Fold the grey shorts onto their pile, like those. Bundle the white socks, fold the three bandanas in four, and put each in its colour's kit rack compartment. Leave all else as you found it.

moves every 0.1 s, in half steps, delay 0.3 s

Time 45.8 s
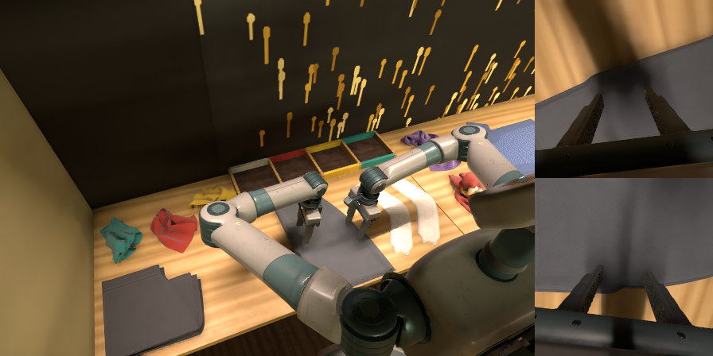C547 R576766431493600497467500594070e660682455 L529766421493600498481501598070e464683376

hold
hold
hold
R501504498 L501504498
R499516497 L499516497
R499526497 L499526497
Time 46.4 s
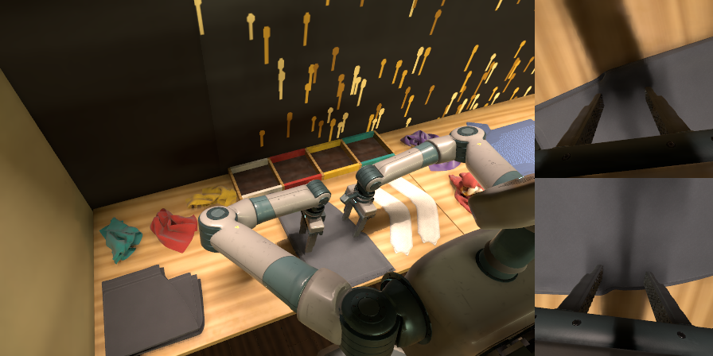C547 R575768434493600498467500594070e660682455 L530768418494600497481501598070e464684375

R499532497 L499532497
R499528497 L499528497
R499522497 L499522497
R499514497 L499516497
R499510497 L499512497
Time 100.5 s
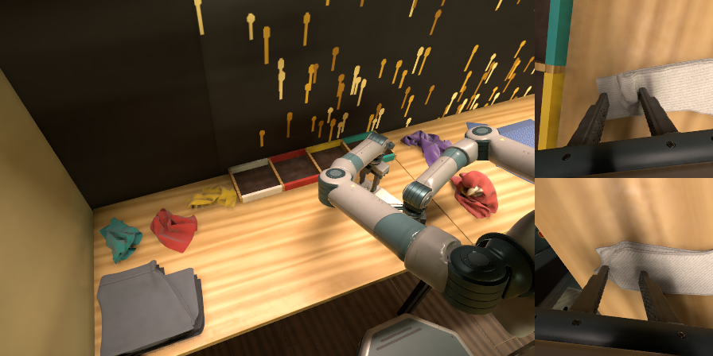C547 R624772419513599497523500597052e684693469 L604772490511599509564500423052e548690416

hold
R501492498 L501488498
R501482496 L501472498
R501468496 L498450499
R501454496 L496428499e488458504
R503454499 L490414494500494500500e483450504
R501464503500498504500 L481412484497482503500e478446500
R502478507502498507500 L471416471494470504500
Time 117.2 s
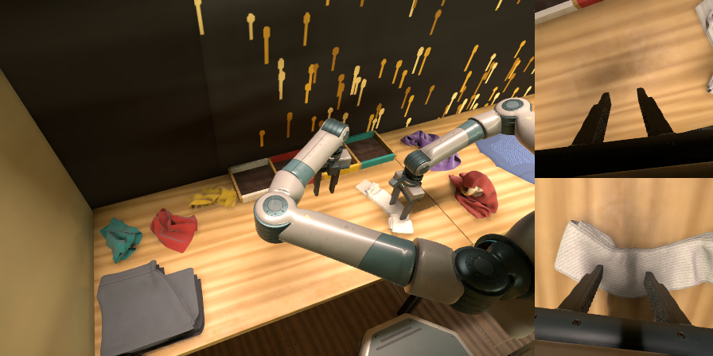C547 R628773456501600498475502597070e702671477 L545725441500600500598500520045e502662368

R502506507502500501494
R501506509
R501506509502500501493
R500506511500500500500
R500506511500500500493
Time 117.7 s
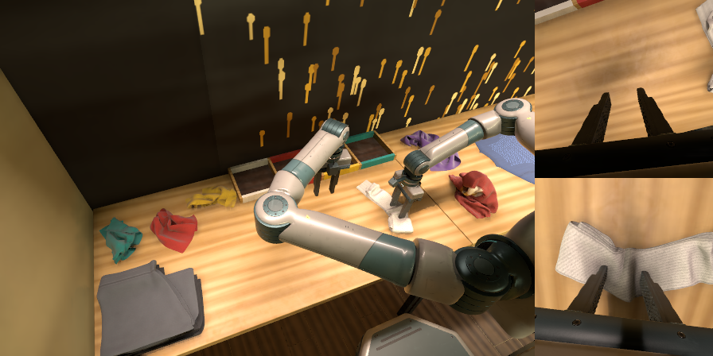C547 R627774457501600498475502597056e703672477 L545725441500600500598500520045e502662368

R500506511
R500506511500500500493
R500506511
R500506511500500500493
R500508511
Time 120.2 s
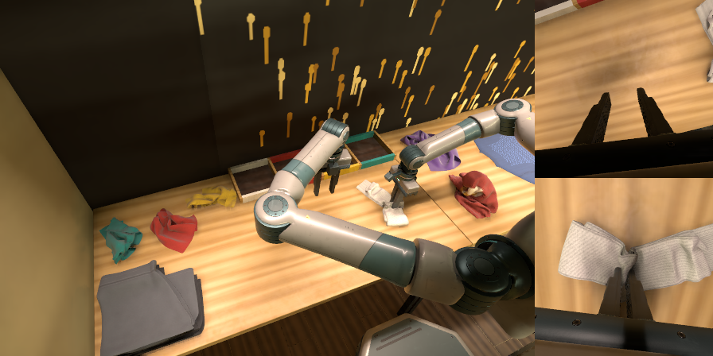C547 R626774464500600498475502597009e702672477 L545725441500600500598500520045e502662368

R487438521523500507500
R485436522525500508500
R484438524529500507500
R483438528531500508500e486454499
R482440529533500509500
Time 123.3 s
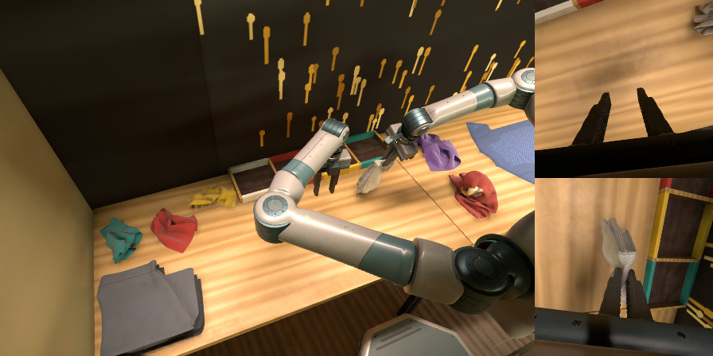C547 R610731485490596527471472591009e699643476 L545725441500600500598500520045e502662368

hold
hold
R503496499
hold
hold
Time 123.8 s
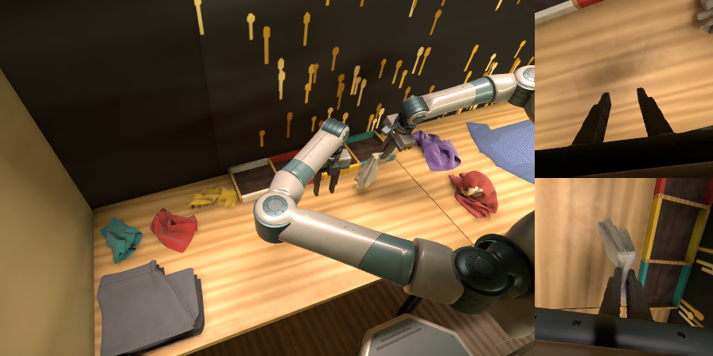C547 R608725488490597524468474591009e697641475 L545725441500600500598500520045e502662368

hold
hold
hold
hold
hold
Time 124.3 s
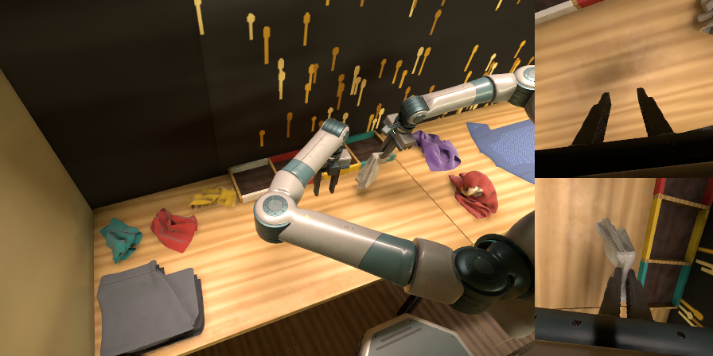C547 R608725488490597524468474591009e697641475 L545725441500600500598500520045e502662368

hold
hold
hold
hold
hold
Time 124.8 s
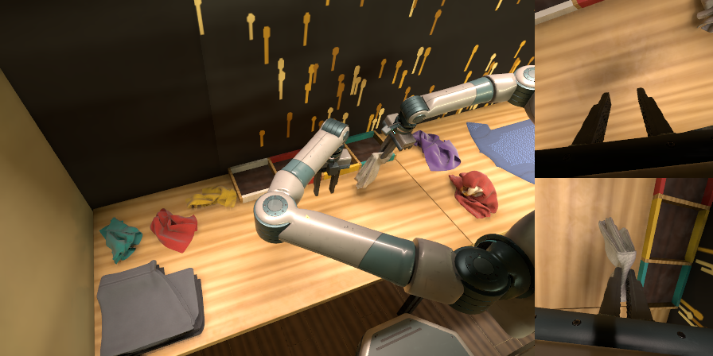C547 R608725488490597524468474591009e697641475 L545725441500600500598500520045e502662368

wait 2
R504508495504500501500
R506518491509500504500
R510534485517500507500
R512546481522502509500
R517554474526502510500
R516558470526500510500
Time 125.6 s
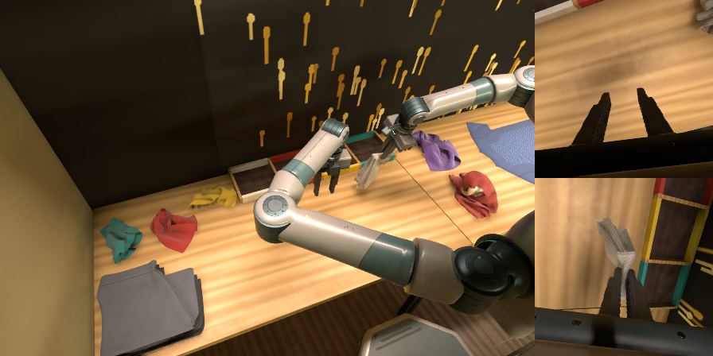C547 R608727488489596526468472590009e698642475 L545725441500600500598500520045e502662368

R520560465522500509500
R524560462518500509500e494540504
R527558459516500508500
R530556456517500507500
R534554453517500507500
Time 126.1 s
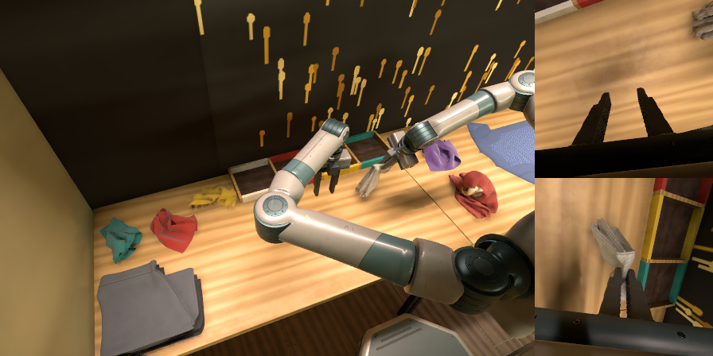C547 R610736483484590540470457585009e698647476 L545725441500600500598500520045e502662368

R535552454515500506500
R535552454515500506500
R537552456515500506500
R537552455517500507500
R539550455517500507500
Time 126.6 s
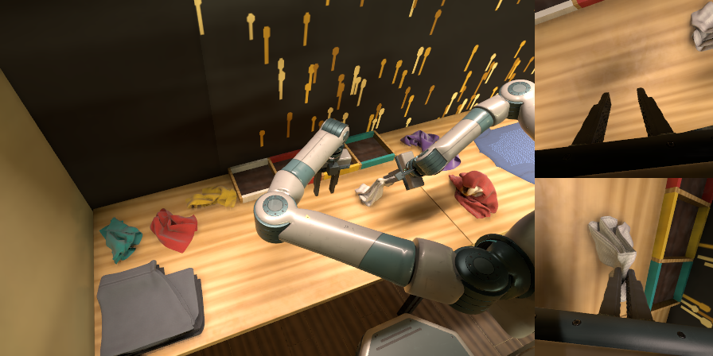C547 R615748475480584550473446580009e697655477 L545725441500600500598500520045e502662368

R538550453519500507500e481568495
R537548455517500507500
R535546456517500507500
R532542461515500506500
R528536466513500505500
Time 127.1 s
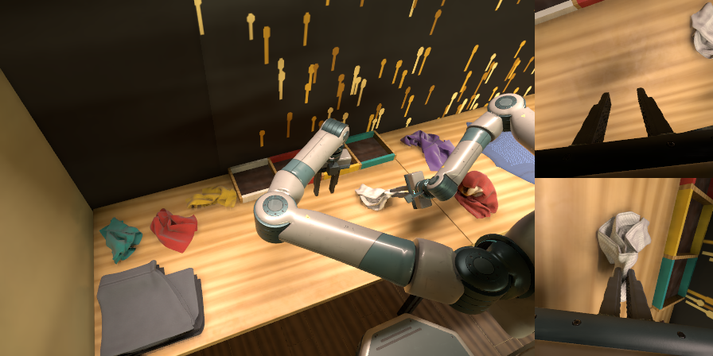C547 R622758467477577559475437573008e695668477 L545725441500600500598500520045e502662368

R524526473509500504500
R516516482
hold
R504502495502500501500
hold
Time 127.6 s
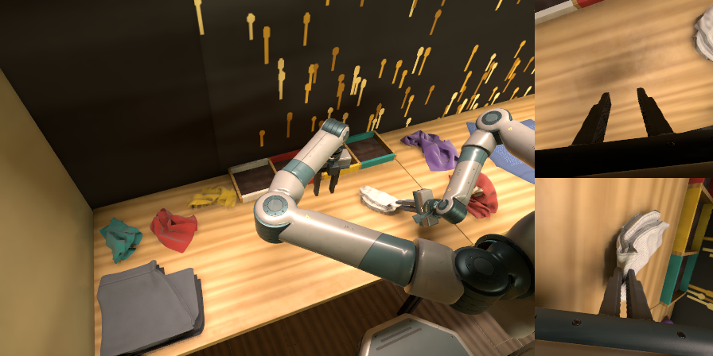C547 R628766459474570566478429567008e692681474 L545725441500600500598500520045e502662368

hold
R503498499
hold
hold
R501494503500500500511
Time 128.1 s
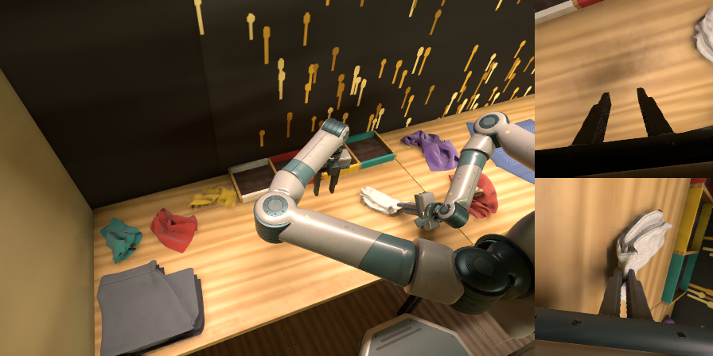C547 R629767458474569567478428566008e691683474 L545725441500600500598500520045e502662368

R500490506500500500521
R499486508
R500484506
R503482499
R507478488
R511472477e491486501
R514466469
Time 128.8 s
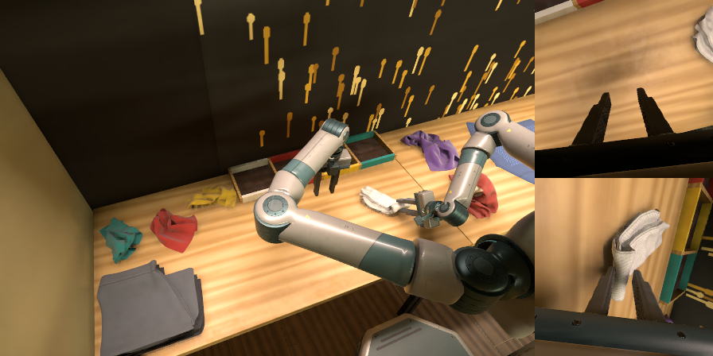C547 R629766459474569567478428566029e692681474 L545725441500600500598500520045e502662368

R511464477497498497500
R508464486491498494512
R503462497485496490500
R500458504478494485519
R497456507472490483500
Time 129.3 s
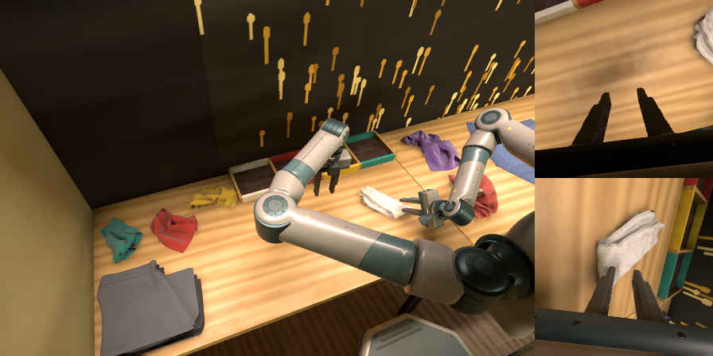C547 R630761456474570567478428566029e690679474 L545725441500600500598500520045e502662368

R496456511468490479509
R495462513466488478500
R494470515463488479506e544418502
R491482518465486480500e540430503
R487490521464484482504
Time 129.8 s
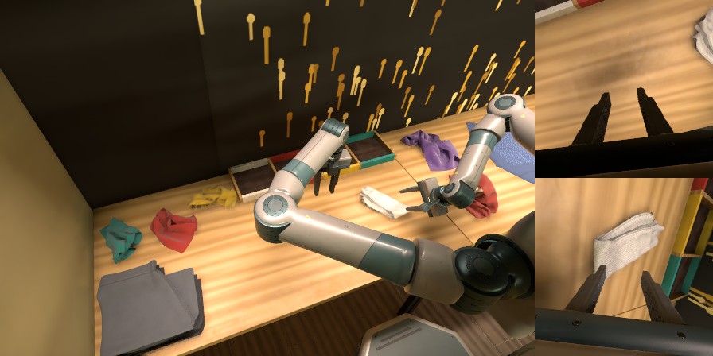C547 R630753456478581555468441574059e696665477 L545725441500600500598500520045e502662368

R483500528464482482500
R479506532466482482505
R471514536465480484500
R465520540465480484500
R463526539467482485500
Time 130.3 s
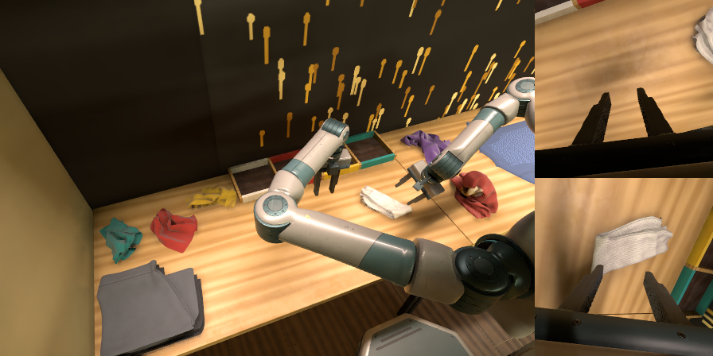C547 R628750460487594532453466581069e703652477 L545725441500600500598500520045e502662368

R464530537471484486506
R469528531477486489500
R475524525481488493500
R485516516
hold
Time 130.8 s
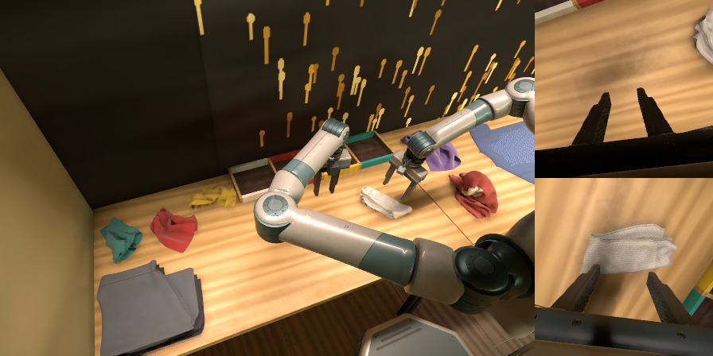C547 R621755468496600509441491580080e700653477 L545725441500600500598500520045e502662368

hold
hold
hold
R500508496501496498500
R495520490501492498500
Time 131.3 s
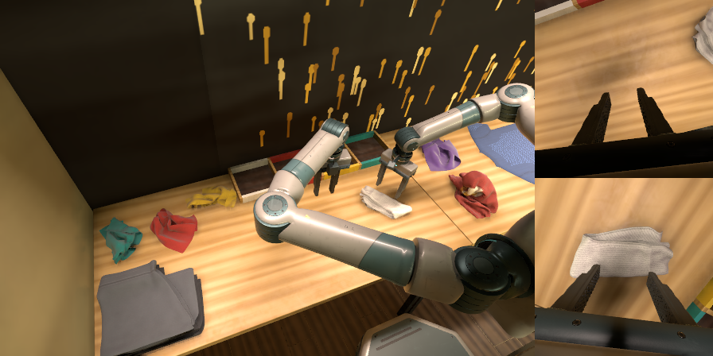C547 R618758471500600500436500577080e697658477 L545725441500600500598500520045e502662368

R491536484501486498500
R490546481500482500505e474530496
R490546483500482500500
R493538486500484500500
R495524490
R498512493500494500500
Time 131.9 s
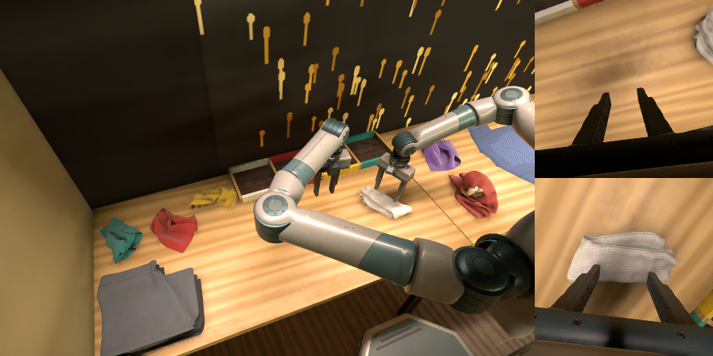C547 R616763469501600500432500573080e694661476 L545725441500600500598500520045e502662368

hold
hold
hold
hold
hold
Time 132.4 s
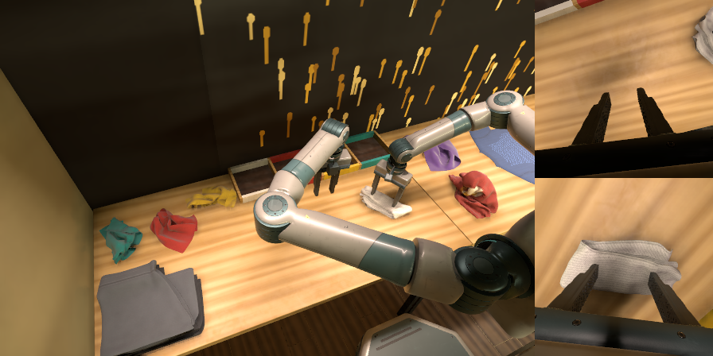C547 R615768468501600500426501568085e691664476 L545725441500600500598500520045e502662368

R503504499
R503516499
R503526499
R503530499
R503526499
R503520499
R503514499
hold
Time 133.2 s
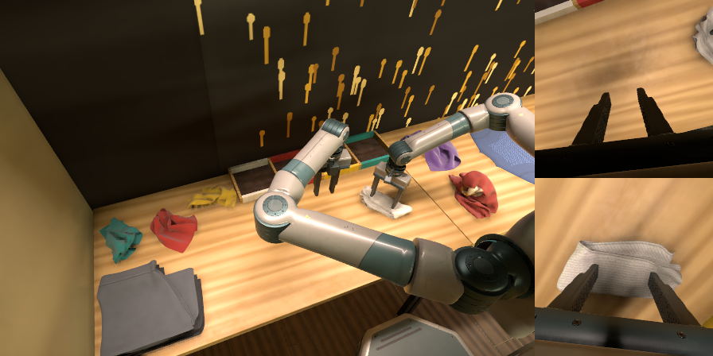C547 R615771468501600500427501568085e690666476 L545725441500600500598500520045e502662368

R504508500
hold
R505506498500500500490
R505506498500500500490
hold
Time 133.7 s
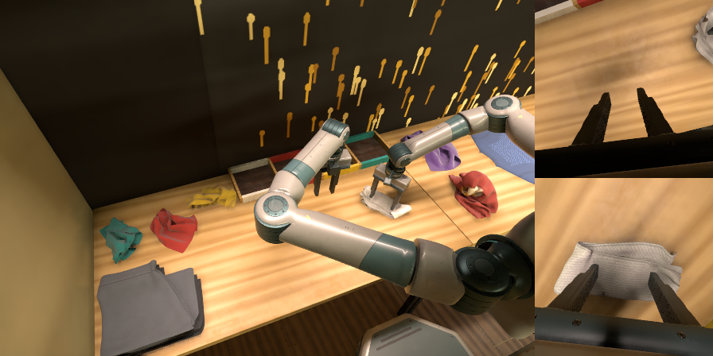C547 R615773468500600500426500568085e690667476 L545725441500600500598500520045e502662368

R505506498
R505506498499500497493
hold
hold
hold
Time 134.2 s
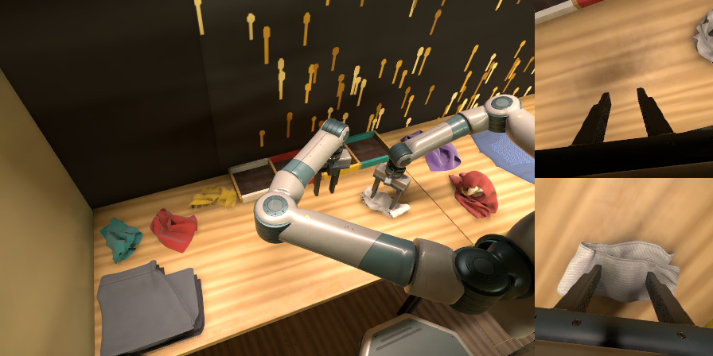C547 R615773468500600501426499568075e691667476 L545725441500600500598500520045e502662368

R505506498500500500490
R505506498500500500490
hold
hold
R505508498498500499493
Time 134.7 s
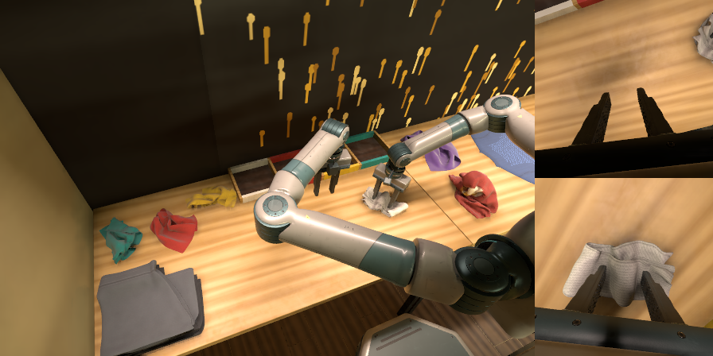C547 R614773468500600501426500568059e691667476 L545725441500600500598500520045e502662368

hold
R505506498
hold
R505506498501500498490
R505506498501500498490
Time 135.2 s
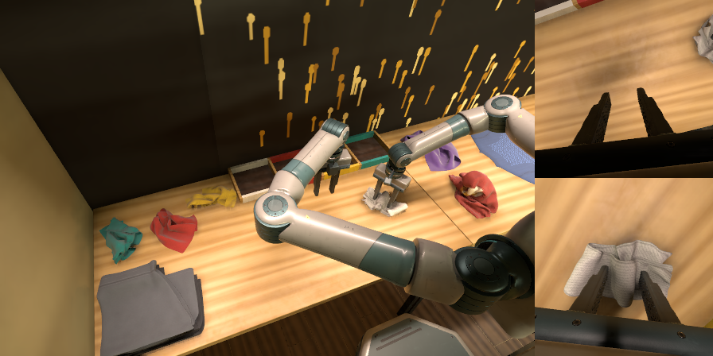C547 R615773468500600500426499568053e691667476 L545725441500600500598500520045e502662368

R505508498
hold
R505506498498500499493
hold
hold
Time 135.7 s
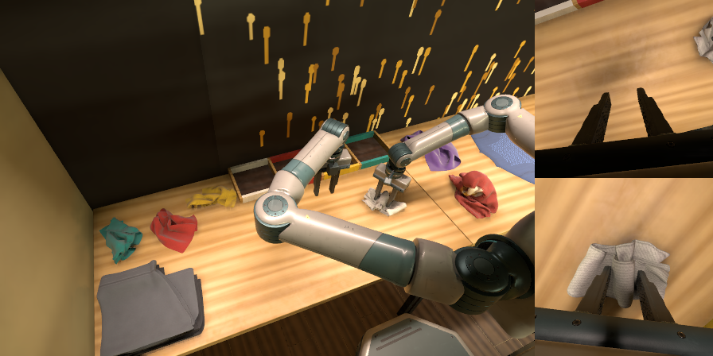C547 R615773468500600501426499568043e691667476 L545725441500600500598500520045e502662368

hold
R505508498501500498490
R505508498501500498490
hold
R505506498
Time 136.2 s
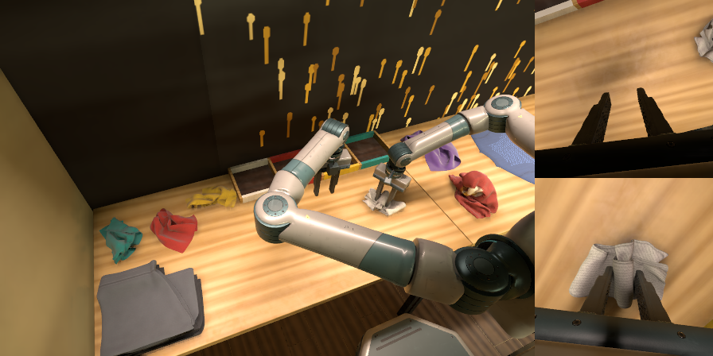C547 R615773468500600500426500568037e691667476 L545725441500600500598500520045e502662368

R505506498498500499492
hold
hold
hold
R505508498501500498490
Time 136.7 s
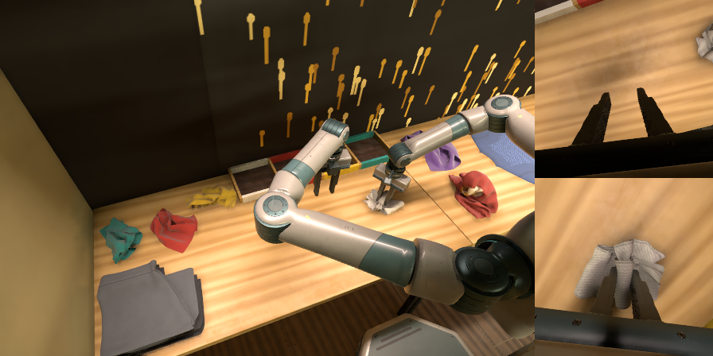C547 R615772468500600501426499568022e691667476 L545725441500600500598500520045e502662368

hold
R505506498
hold
R505506498500500500492
R505508498
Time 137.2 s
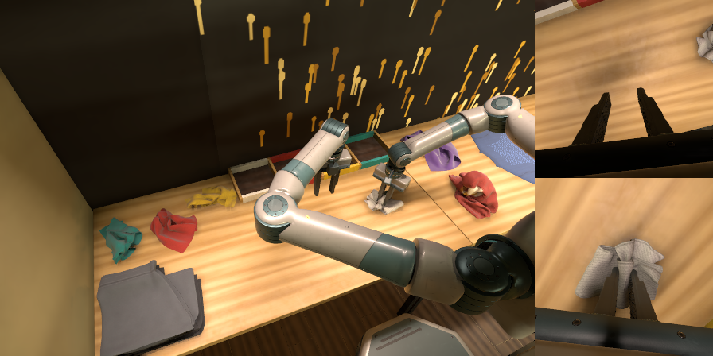C547 R614772468500600500426500568016e691667476 L545725441500600500598500520045e502662368

hold
R505506498
R505506498498500499493
hold
hold
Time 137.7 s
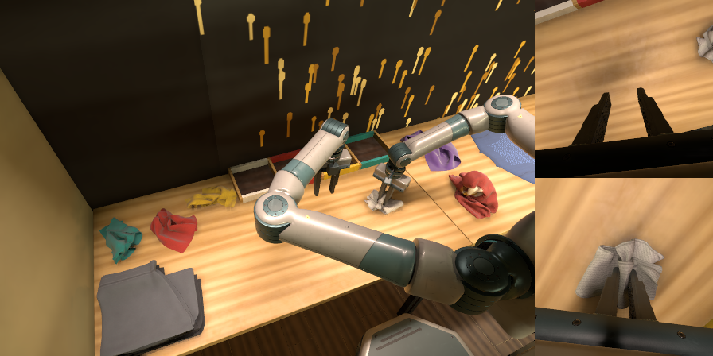C547 R615772468500600501427499568014e691667476 L545725441500600500598500520045e502662368

R505508498
hold
hold
R505506498
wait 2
R503490499
R503480497
R503464497
R503450497
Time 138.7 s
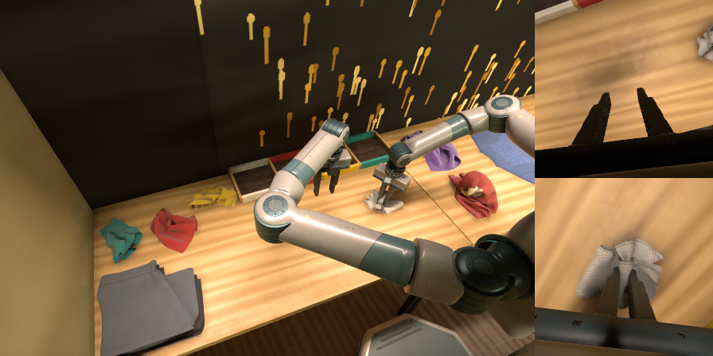C547 R615772468500600500427500568013e691667476 L545725441500600500598500520045e502662368

R503434497500502500500
R501428498500506500500
R499426497500516500500e500456500
R494426500500526500500e496456499
R489428500500534500500e491456496
